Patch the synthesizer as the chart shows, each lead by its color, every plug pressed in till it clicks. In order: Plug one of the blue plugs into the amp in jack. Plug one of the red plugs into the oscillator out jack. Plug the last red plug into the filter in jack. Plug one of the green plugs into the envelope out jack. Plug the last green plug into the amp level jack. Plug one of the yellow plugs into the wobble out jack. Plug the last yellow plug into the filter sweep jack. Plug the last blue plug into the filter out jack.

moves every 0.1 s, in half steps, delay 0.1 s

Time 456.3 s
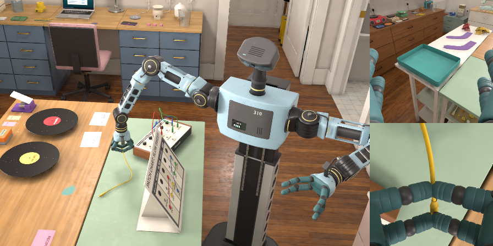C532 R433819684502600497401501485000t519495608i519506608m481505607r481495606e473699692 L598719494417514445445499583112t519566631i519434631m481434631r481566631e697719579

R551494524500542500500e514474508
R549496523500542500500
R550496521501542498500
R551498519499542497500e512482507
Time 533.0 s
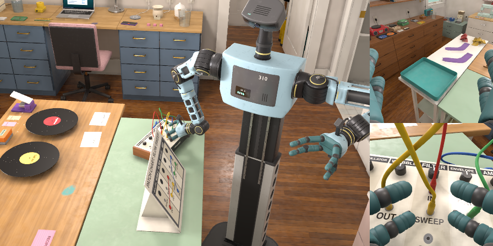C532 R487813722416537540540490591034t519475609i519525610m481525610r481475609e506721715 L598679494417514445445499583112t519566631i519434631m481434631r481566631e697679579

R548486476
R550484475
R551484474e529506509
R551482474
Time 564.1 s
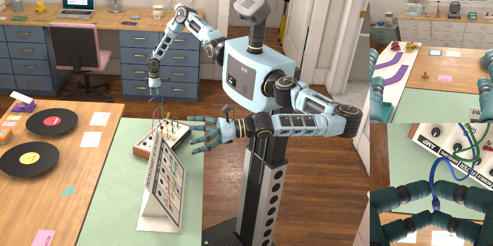C532 R469782759508600503513502401000t519493611i519509610m481506610r481494610e509662758 L513679524401514497497499600112t519566631i519434631m481434631r481566631e643678544

R527490476501454494500
R530490475501454494500e497482489
R531492476501454494500
R531492476501454494500
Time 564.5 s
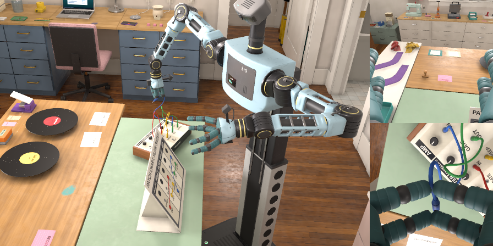C532 R473780755510599506537502407000t519493611i519509610m481506610r481494610e509659757 L513679524401514497497499600112t519566631i519434631m481434631r481566631e643678544

R532494475501456494500
R532494475503454495500
R534496475502454497500
R534496475502454497500
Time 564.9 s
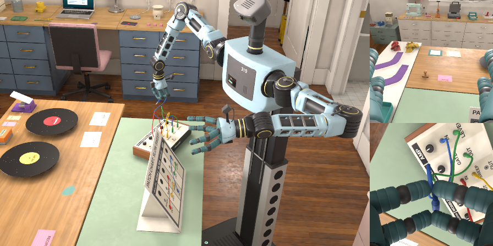C532 R478780752511599510558502419000t519493611i519509610m481506610r481494610e509656755 L513679524401514497497499600112t519566631i519434631m481434631r481566631e643678544

R536498476502454497500
R536498476503454495500e487484482
R537498479503454495500
R535500478505454496500
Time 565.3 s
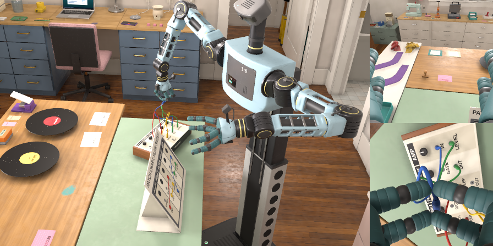C532 R483779748510599514576501435000t519493611i519509610m481506610r481494610e507654753 L513679524401514497497499600112t519566631i519434631m481434631r481566631e643678544

R535500478505456496500
R530502482505462496500
R525502484504470497500
R516502491503480499500 L503498502
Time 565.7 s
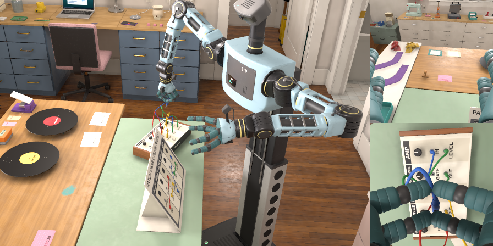C532 R488780745508598518588501453000t519493611i519509610m481506610r481494610e505652750 L513679524401514497497499600112t519566631i519434631m481434631r481566631e643678544

hold
R505500498500496500500
hold
hold
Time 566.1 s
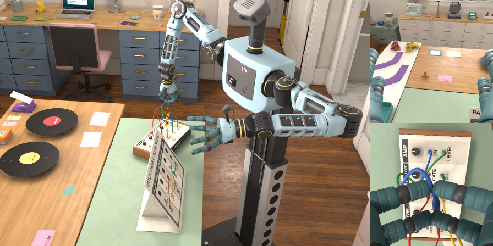C532 R489780744508598519590501457000t519493611i519509610m481506610r481494610e505652750 L513679524401514497497499600112t519566631i519434631m481434631r481566631e643678544

R507500499500494500500
R514502496503486499500
R520504493505476498500
R526506489508468498500
R530506487508464498500
